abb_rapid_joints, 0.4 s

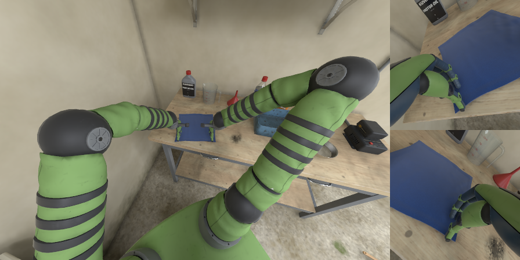R joints 76 10 61 141 -104 32 102, 444 -395 23, -7 4 -100, 86 -51 -8, 32, tips 15 17 147, 23 64 144, 6 64 144. L joints -49 52 -9 95 -42 20 47, 555 -211 22, -7 4 -100, -86 51 8, 32, tips 15 -17 147, 23 -64 143, 6 -64 143. Torso joints 458. Camera 41 -41 670, 58 -33 -74, -49 -87 0
T_ROB_R: MoveAbsJ [75.5,9.8,61.3,141.1,-104.0,32.0,101.8], vmax, fine, tool0;
T_ROB_R: g_MoveTo 31.9;
T_ROB_R: Set_thumb [14.5,17.3,146.5];
T_ROB_R: Set_index [23.1,64.4,143.7];
T_ROB_R: Set_middle [6.0,64.0,143.6];
T_ROB_L: MoveAbsJ [-49.0,51.8,-9.4,94.9,-41.8,19.6,46.7], vmax, fine, tool0;
T_ROB_L: g_MoveTo 31.8;
T_ROB_L: Set_thumb [14.8,-17.5,146.7];
T_ROB_L: Set_index [23.1,-64.4,143.5];
T_ROB_L: Set_middle [5.9,-64.2,143.4];
Set_torso [458.0];

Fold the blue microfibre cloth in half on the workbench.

T_ROB_R: MoveAbsJ [75.1,11.1,61.0,141.4,-105.6,33.1,103.1], vmax, fine, tool0;
T_ROB_R: g_MoveTo 31.6;
T_ROB_R: Set_thumb [14.4,17.3,146.5];
T_ROB_R: Set_middle [6.0,64.1,143.8];
T_ROB_L: MoveAbsJ [-49.4,52.3,-9.9,95.1,-41.9,19.0,47.2], vmax, fine, tool0;
T_ROB_L: Set_thumb [15.0,-16.8,146.4];
T_ROB_L: Set_index [23.1,-64.6,143.5];
T_ROB_L: Set_middle [5.9,-63.5,142.7];
